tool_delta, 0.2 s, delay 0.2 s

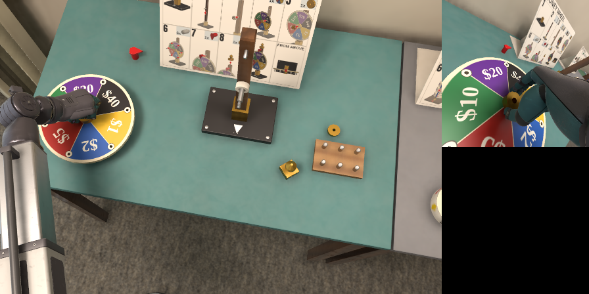R -368 1052 452, 0 100 0, 77 0 64, 32, tips 15 19 122, 24 65 123, 6 66 123, -8 28 65, -17 31 57. Base. Camera 1131, 0 95 32, 100 0 0

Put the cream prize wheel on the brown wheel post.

R447494457500500502485t502529490i498484495m499486494r499501498l501500500
